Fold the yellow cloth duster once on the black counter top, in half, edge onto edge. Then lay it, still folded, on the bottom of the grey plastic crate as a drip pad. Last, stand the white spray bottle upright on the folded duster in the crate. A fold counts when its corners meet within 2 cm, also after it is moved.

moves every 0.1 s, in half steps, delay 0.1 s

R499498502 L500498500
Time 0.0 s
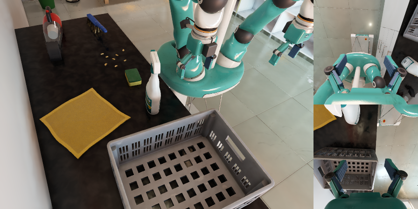C548 R537604381500600500587500549096e524563449 L620605404500600500413500451096e635573470

R500492500 L500492500e500494500
R500478500e500480500 L499478502e500480500
R500462500e500466500 L499462502e500464500
R500452503e500458500 L499452502e498458499
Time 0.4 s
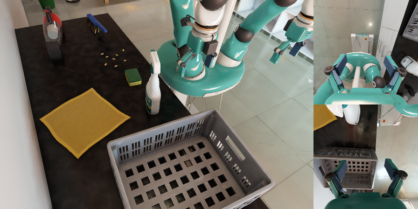C548 R537601381500600500587500549096e524562449 L620602404500600500413500451096e635571470

R500450503e500456500 L499450502e498458499
R499458502e499458502 L500456500e502458501
R498472499e499466502 L500470500e503464502
hold
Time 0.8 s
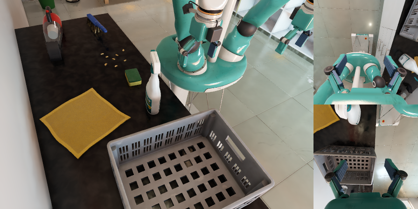C548 R537592381500600500587500549096e524552449 L620592404500600500413500451096e634562469

hold
hold
hold
R500496503
R492500504500502500487
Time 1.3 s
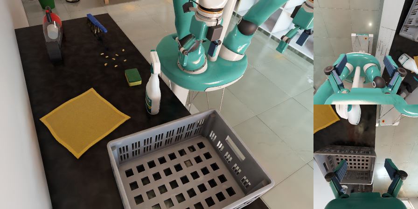C548 R537592381500600500587500549096e524550449 L620592404500600500413500451096e635560470

R473508508504508501500
R448518512509516501463
R425526516510524502500
R412532521512530504460
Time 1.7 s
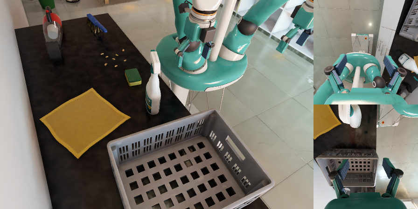C548 R531594382500600504590499543082e523550450 L620592404500600500413500451096e635560470

R405534524514532505465
R405536524514532505476
R405538524512532504500
R406538527510530502500
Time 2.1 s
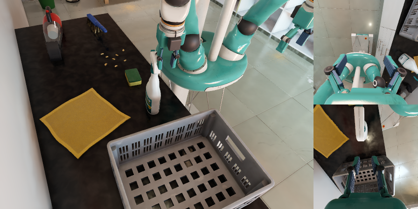C548 R512602386500599513598498522030e521551450 L620592404500600500413500451096e635560470

R406538530509530504500
R406538530509530504500
R408538531509530504500
R408538531507530505500
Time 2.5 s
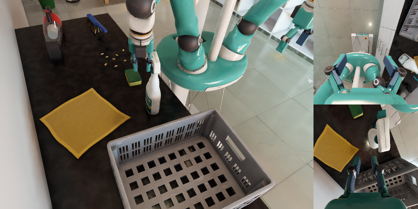C548 R492610392502598520600498499030e518553447 L620592404500600500413500451096e635560470

R408538533504528505500
R409540536502528504500
R410540537502528504500
R412540539501528506500
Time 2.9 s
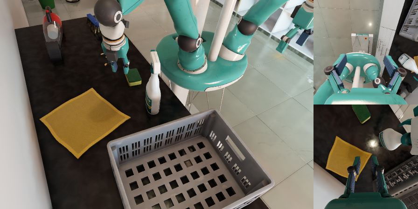C548 R475618398505597523598500480030e513557443 L620592404500600500413500451096e635560470

R411540540500526507500
R413542541500526507500
R413542544500526507500
R414540542497524508500
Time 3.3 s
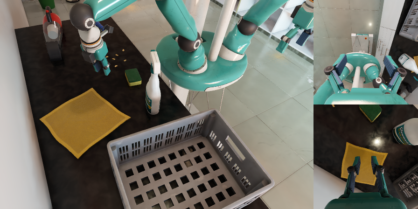C548 R454628407507597522591503458030e504562440 L620592404500600500413500451096e635560470

R419538543497522508500
R426534539497520508500
R444528531498516506500
R462518520499512504500
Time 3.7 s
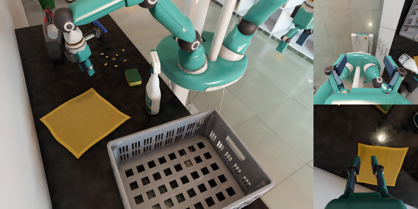C548 R436637416506598519582506443030e495570440 L620592404500600500413500451096e635560470

R484506509
hold
hold
R500498500
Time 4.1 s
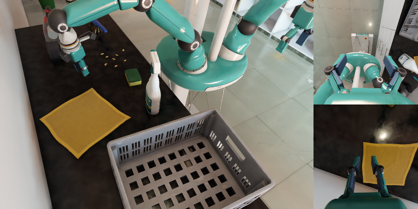C548 R431640418505598518579507439030e492572441 L620592404500600500413500451096e635560470

hold
R498496499
hold
hold
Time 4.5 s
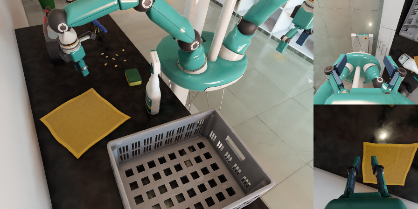C548 R431639418505598519579508439030e492572441 L620592404500600500413500451096e635560470

hold
R487514494496502502500
R473534486492502504500
R460554477488504504500
R450566470485504504503
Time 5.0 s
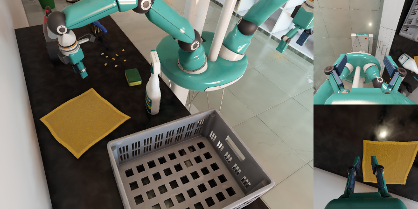C548 R429643417504599516578507438030e490575440 L620592404500600500413500451096e635560470

R444572468484506506500
R446572469484506506504
R455562473487504505500
R466552479489502505500
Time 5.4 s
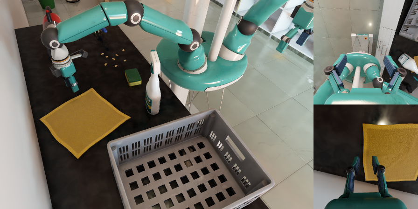C548 R418658410501600505575502434034e481587438 L620592404500600500413500451096e635560470

R477544484
R485540487
R486536488
R490532490
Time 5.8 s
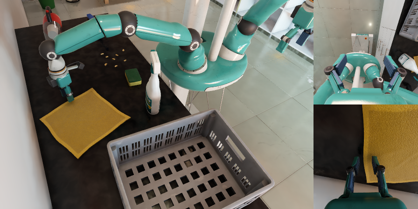C548 R413668406500600500575500433034e477597436 L620592404500600500413500451096e635560470

R495520494
hold
hold
hold
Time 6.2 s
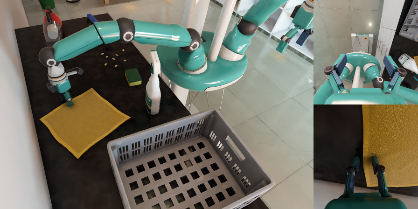C548 R411673404500600500575500433034e475602435 L620592404500600500413500451096e635560470

hold
R499502502
R499506502
R500506500
R500506500500500500466
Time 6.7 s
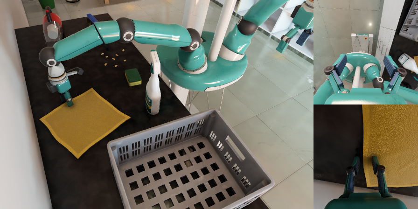C548 R411674405499600500575500433034e475602435 L620592404500600500413500451096e635560470

R500508500
hold
R499506502
hold
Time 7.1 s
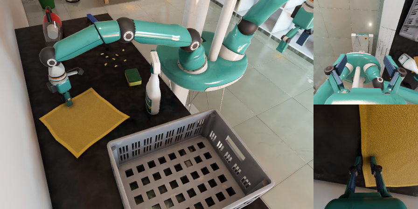C548 R411674404499600499575500433017e475602435 L621592404500600500413500451096e635560470

R498506503
hold
R499508502
hold
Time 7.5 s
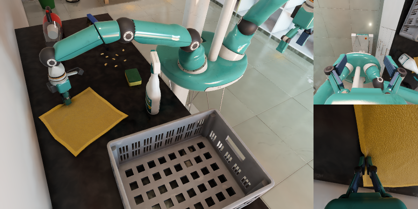C548 R411674404499600499575500433003e475602435 L620592404500600500413500451096e635560470

hold
R501494498
R504488498501502498500
R506486495
R506484495
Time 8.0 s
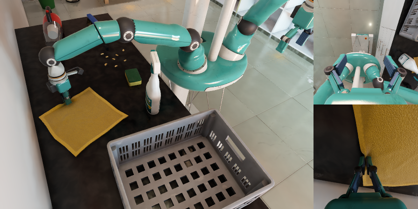C548 R412673404500600500574500433003e475601435 L620592404500600500413500451096e635560470

R505488496
hold
hold
hold
hold
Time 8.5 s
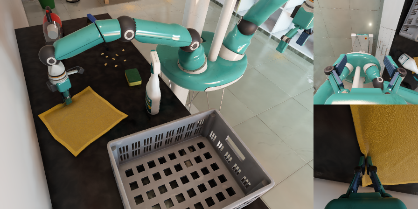C548 R413671403500600500574500433003e476600435 L620592404500600500413500451096e635560470

R515492486
R532486469502498501500
R545486456
R552492453
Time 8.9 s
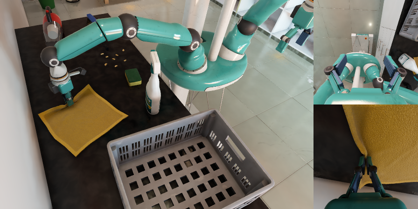C548 R416670400500600500574500433003e478597433 L620592404500600500413500451096e635560470

R547496457
R536496466
R520498482
hold
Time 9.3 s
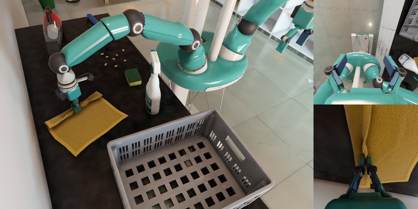C548 R426669391500600501575501434003e483591430 L620592404500600500413500451096e635560470

hold
R499498502
hold
R505496496498500499500
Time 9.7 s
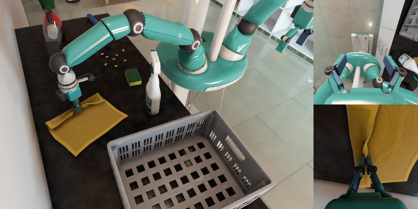C548 R426669391500600501575501433003e484591429 L620592404500600500413500451096e635560470

R523490482497500498500
R538484466496500495500
R551484455495502494500
R557490450493502493500
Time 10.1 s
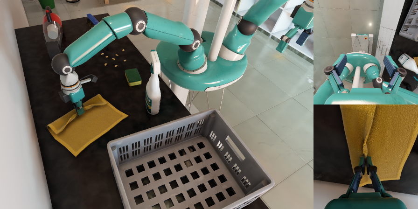C548 R431668387502600499575498434003e485589428 L620592404500600500413500451096e635560470

R558494448493500493500
R558496448493500493500
R560500449493500493500
R557502450495500494500
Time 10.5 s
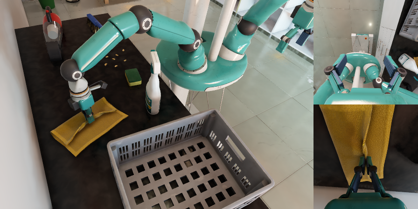C548 R445667375507600493574490433003e490585425 L620592404500600500413500451096e635560470

R550502457495500494500
R537502468
R519500484497500498500
hold
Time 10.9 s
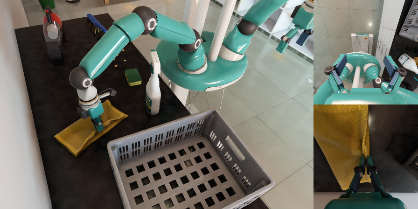C548 R455668366510599491574486434003e493584422 L620592404500600500413500451096e635560470

hold
R499496502498500499500
hold
hold
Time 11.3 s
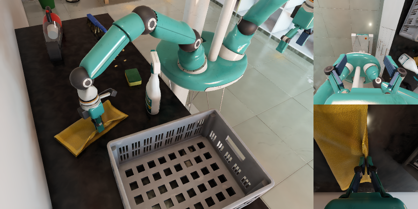C548 R455667366511599490573485434003e494584422 L620592404500600500413500451096e635560470

R499506502
R499514502
R500516500
R500514500
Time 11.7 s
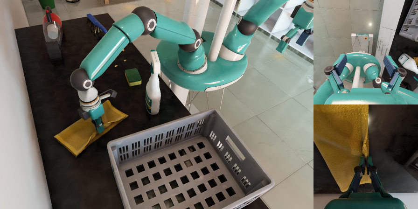C548 R455669366511599490574485434003e493585422 L620592404500600500413500451096e635560470

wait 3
R500498500
hold
R500498500500500500510
R500496500500500500507
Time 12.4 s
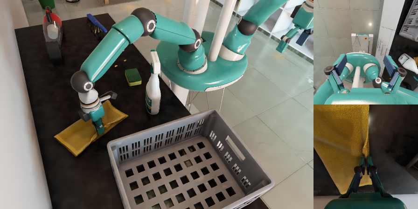C548 R455671366511599490573485434003e493586422 L620592404500600500413500451096e635560470

R501496498500500500516
R501496498
R503488500501500498508
R503472500
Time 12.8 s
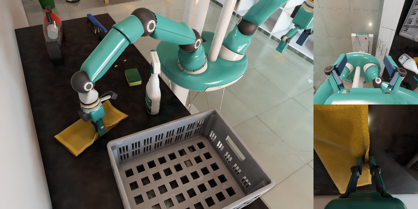C548 R455671366511599490573485434020e493586422 L620592404500600500413500451096e635560470

R506464499500506500503
R512466501500520500500
R519472501501536498504
R525476503502552497500
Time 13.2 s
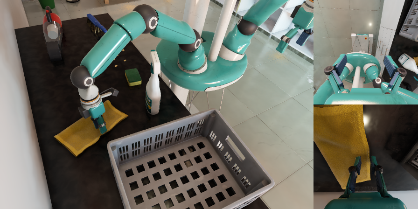C548 R456665366511599490569485429025e495582423 L620592404500600500413500451096e635560470

R527476507502560497503
R526474516503562495500
R520474527505564493504
R515476535506564492500
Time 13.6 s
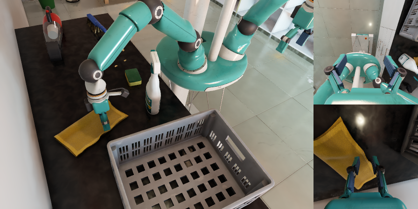C548 R462660367508599488534486407033e499575426 L620592404500600500413500451096e635560470

R511478540504562491503
R512478542504560491500
R509480540506552492500
R505484531505540493500
